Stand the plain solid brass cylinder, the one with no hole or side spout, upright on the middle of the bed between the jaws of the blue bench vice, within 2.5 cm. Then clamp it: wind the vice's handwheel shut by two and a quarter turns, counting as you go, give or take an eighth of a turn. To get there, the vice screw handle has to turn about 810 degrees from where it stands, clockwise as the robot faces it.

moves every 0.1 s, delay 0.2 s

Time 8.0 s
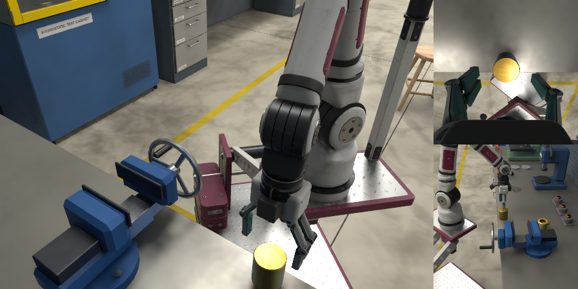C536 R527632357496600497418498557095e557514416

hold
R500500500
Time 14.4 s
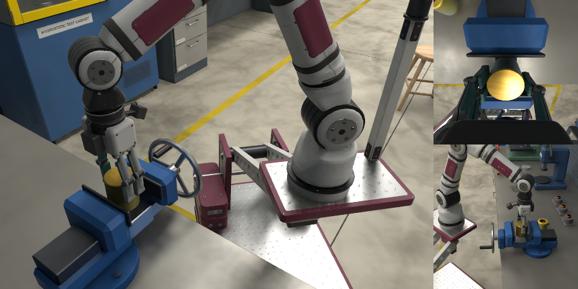C536 R455623383496600497418499557061e525523419

R501502501
R501505501
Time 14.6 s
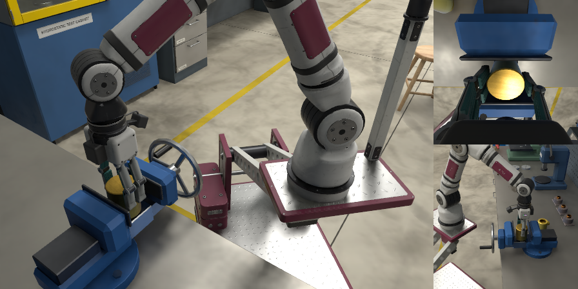C536 R455626383496600497418498557060e524523420

R502499502
hold
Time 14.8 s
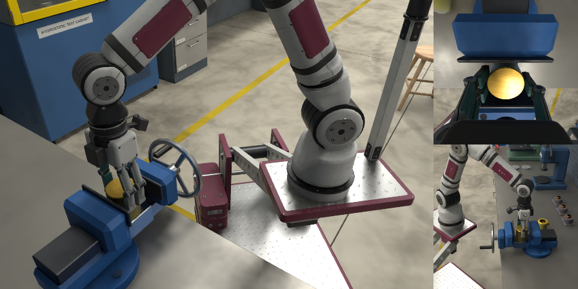C536 R455626383495600497418498557061e524524420

hold
R501504502500500499525
R501503502
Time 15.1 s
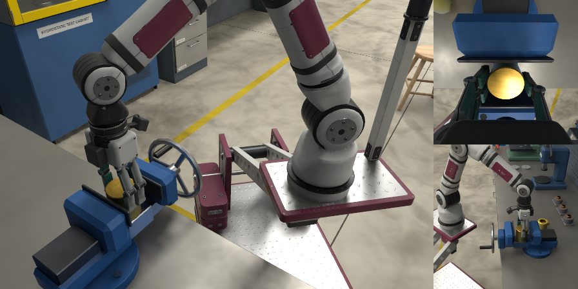C536 R455626383495600497418498557061e524523420

R501502502
R501498501
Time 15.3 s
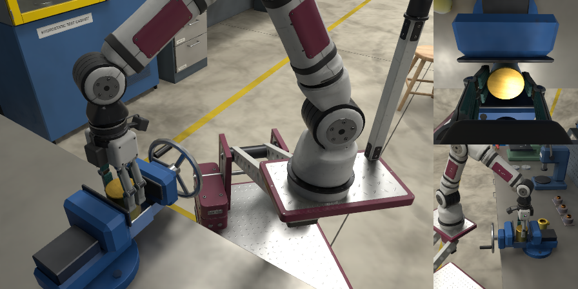C536 R455627383496600497418498557072e523524420

hold
hold
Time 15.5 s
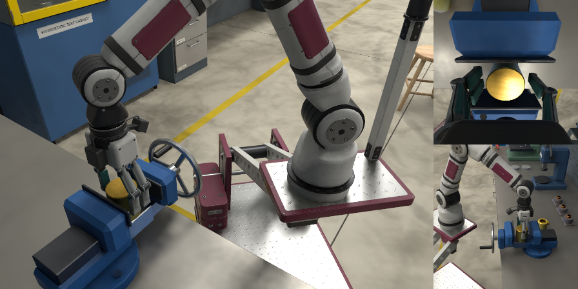C536 R455627383496600497418498557086e523524420

R501486501
R501473502
R502461505
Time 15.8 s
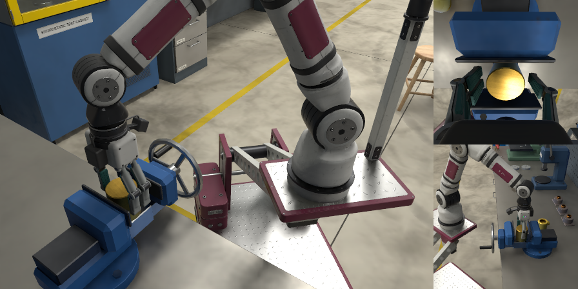C536 R455627383496600497418498557086e524523420

R503457511499500500500
R506464525495500499500
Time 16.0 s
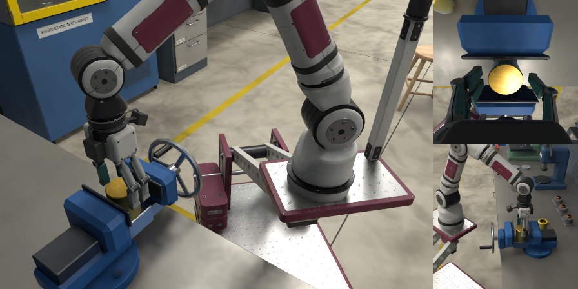C536 R455620383496600497418498557086e528522421

R510475537491501497474
R512487544489502496500
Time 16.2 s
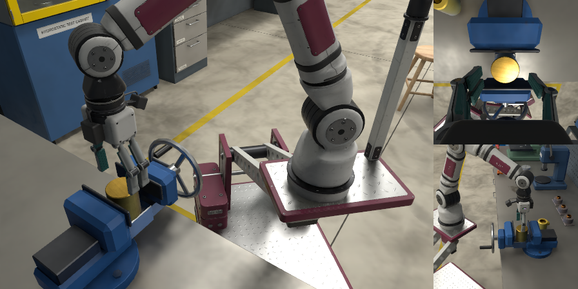C536 R456611386496600495418499557086e533519423

R513495546489502496500
R513499547489501496500
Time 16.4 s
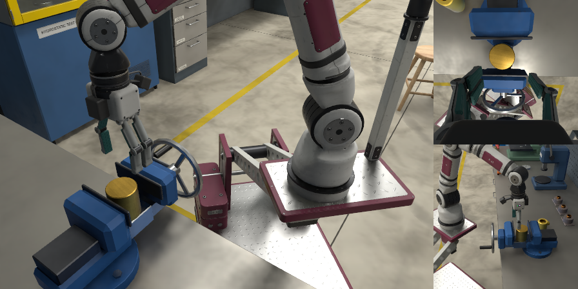C536 R458607395498599488418505558080e538517427

R513499547488501496500
R512501549488502496500
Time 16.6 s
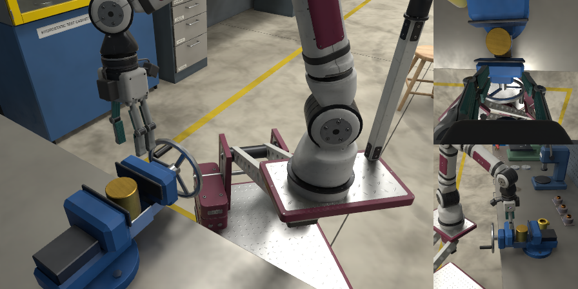C536 R461607405500598480419512558060e541516430

R512503547488502496500
R510509546488502497500
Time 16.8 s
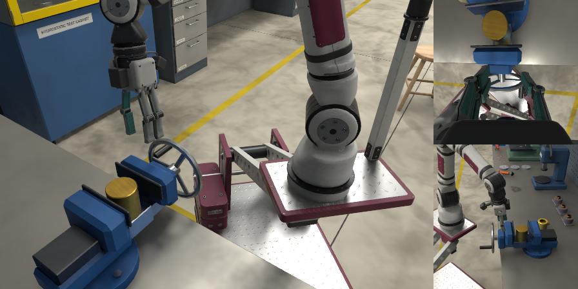C536 R464607415503596471420520557060e542516433

R508517543489501497500e486507525
R505528535489501496500
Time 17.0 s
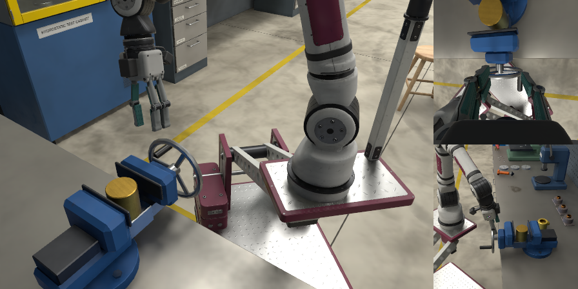C536 R466609425504592462422527556060e541517437

R501535526490501496500
R499535515494501498500
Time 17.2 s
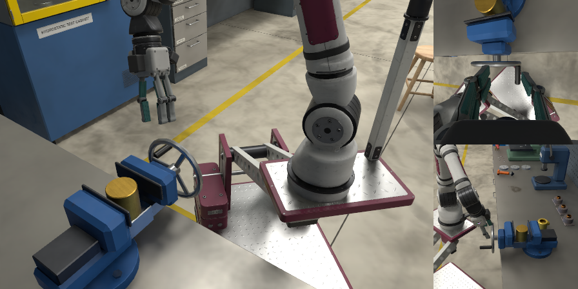C536 R468613434506589454423533554060e537519443

R498527507
R499515502
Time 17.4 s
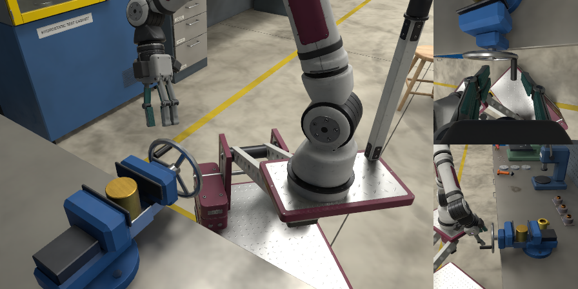C536 R468622438508585448424540552060e531522448

R500504501
hold
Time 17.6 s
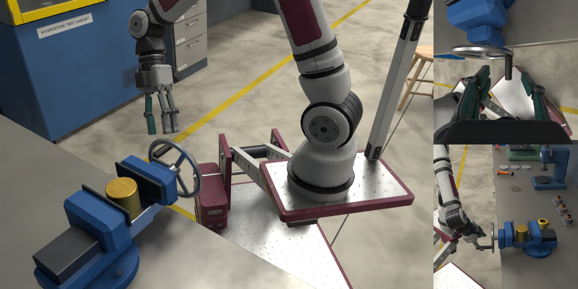C536 R468627439508585447425540552060e529523449

hold
hold
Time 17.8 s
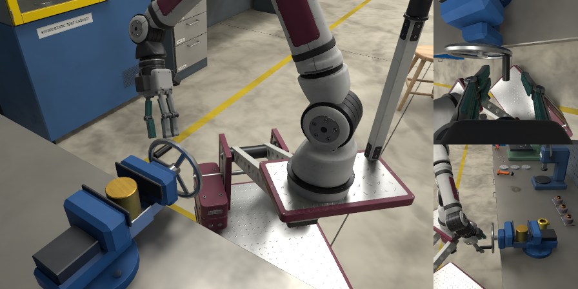C536 R467628439508585447424540552060e529523449

hold
R499499500
hold
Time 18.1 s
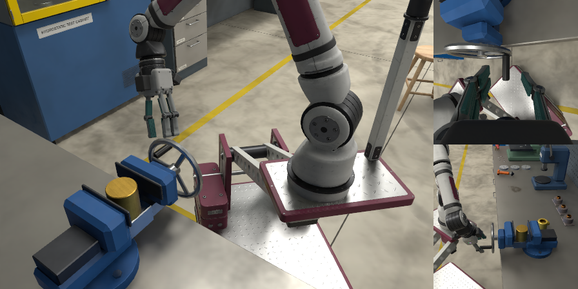C536 R467628439508585448424539552060e529523449

hold
hold
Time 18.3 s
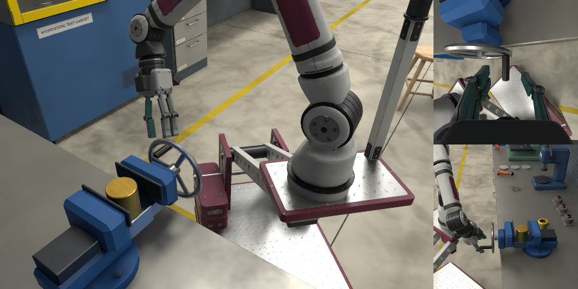C536 R467628439508585448424539552060e529523449

R502505497
R504512493
R505517490
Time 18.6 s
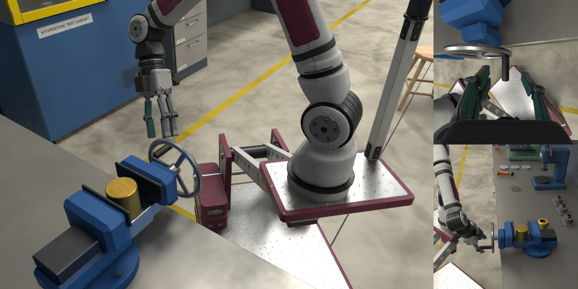C536 R467628439508585448424539552060e528523449

R505518489
R505516491
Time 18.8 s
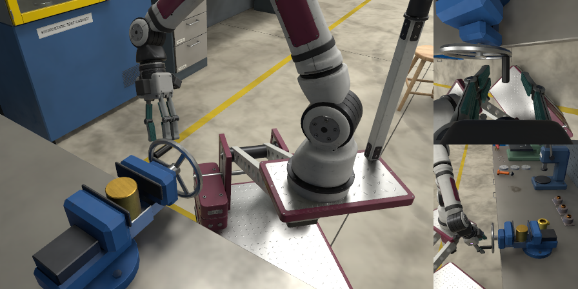C536 R468632437508585448424539552060e527524449

R504512494501501500500
R502505497
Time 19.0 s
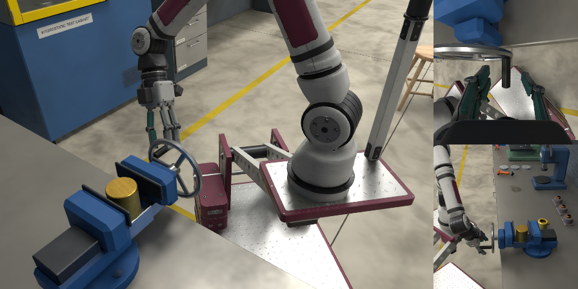C536 R469636434508585448424540552060e526525449

R501501499
hold
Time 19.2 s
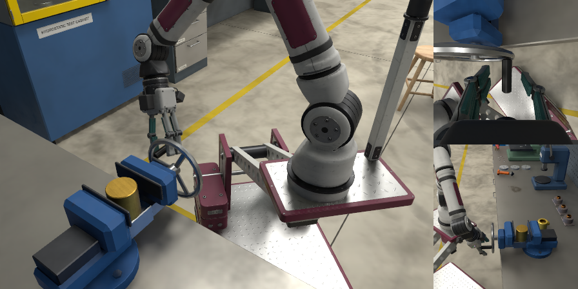C536 R470639433508585448425539553060e525525449

R500498500500500500460
R500498500500500500460
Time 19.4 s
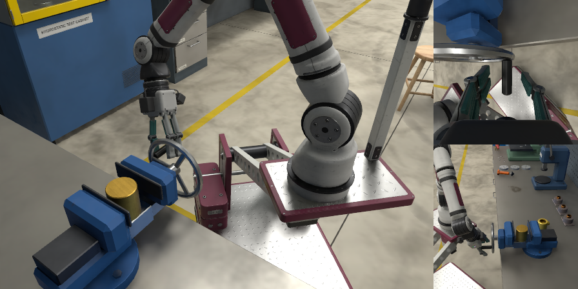C536 R470639433508585448425539553060e525525449

R501498501500500500460
R501498501500500500460
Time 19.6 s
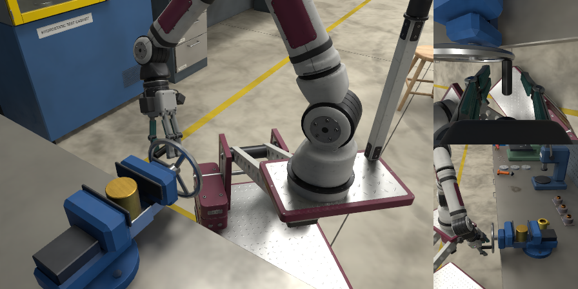C536 R470639433508585448425539553042e525525449

R501498501499500500480
hold
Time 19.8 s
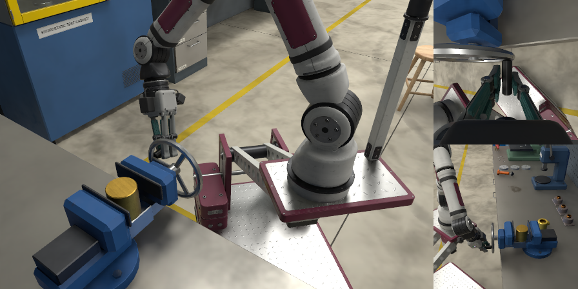C536 R469639433507585449425539553016e525525449

hold
hold
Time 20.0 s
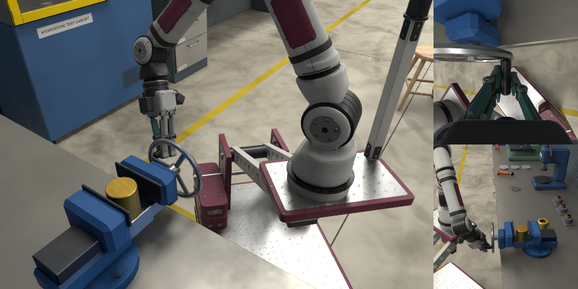C536 R469639433507585448425539553016e525525449

R503510498
R506523495
R513534490
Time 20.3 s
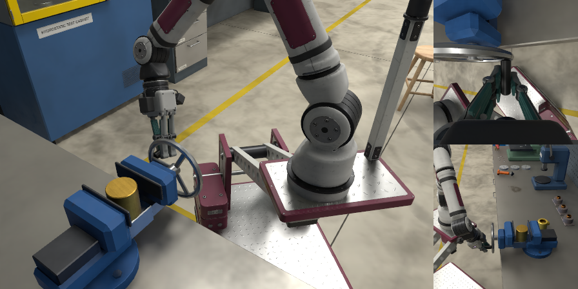C536 R469639433507585448425539553016e524526450

R521537484
R531533477e493505504
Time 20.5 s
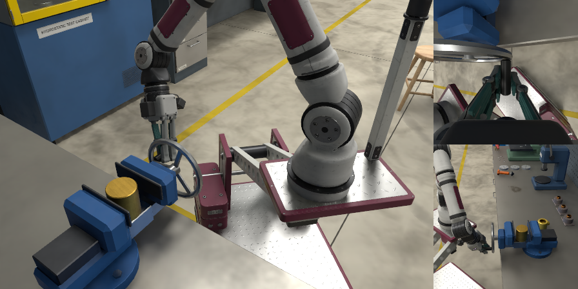C536 R470646432507585447425539553017e521528451

R539524473e500500501
R543508469e511491492
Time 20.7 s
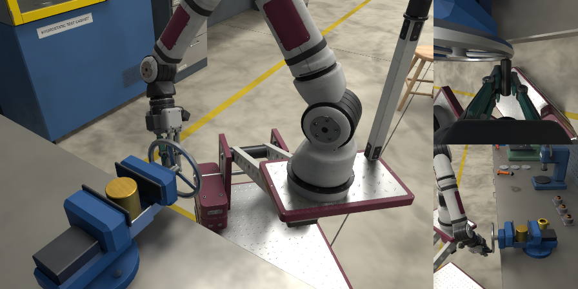C536 R475654429507585448425539553016e519529453

R543492470e523483484
R539474473e537475476
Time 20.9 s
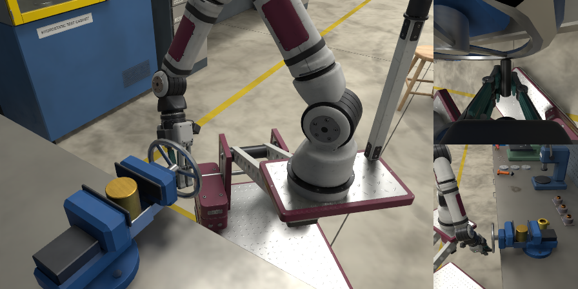C536 R484659422507585447425539553016e521528452

R531460478e549472470
R517451488
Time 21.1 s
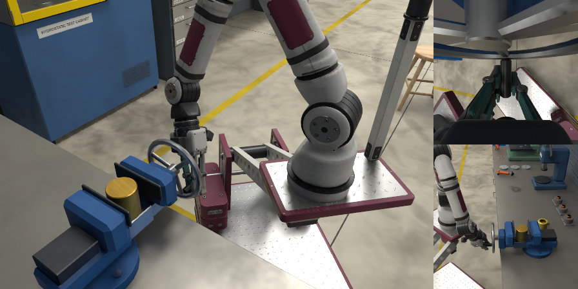C536 R493656416508585447425539553016e528523447

R505446496
R491447506
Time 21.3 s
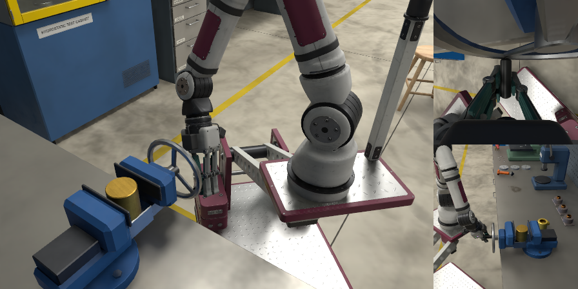C536 R498647412508585448425539553017e540517440

R481451513
R472461519
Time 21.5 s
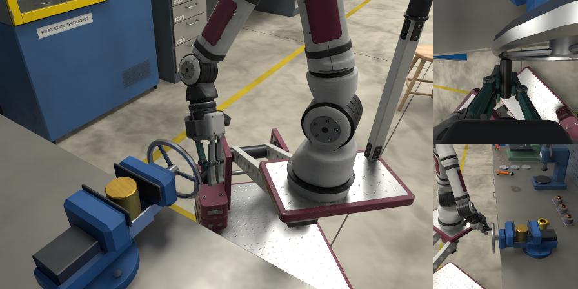C536 R498636412507585448425539553016e549514435

R467470522
R460482527
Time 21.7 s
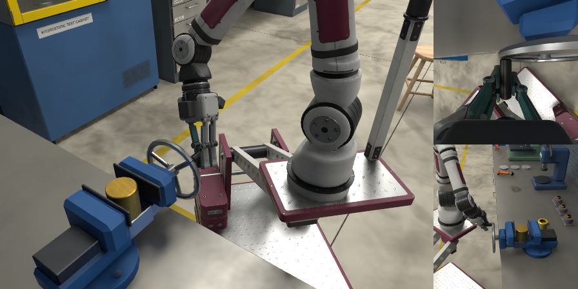C536 R492627415509585448425540553016e548515436

R458498529
R460517528e461517527
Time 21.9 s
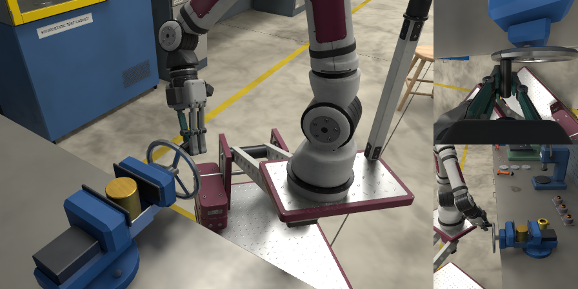C536 R485623420509585448425540553016e544516439

R465533525e460520528
R480546515e463521524
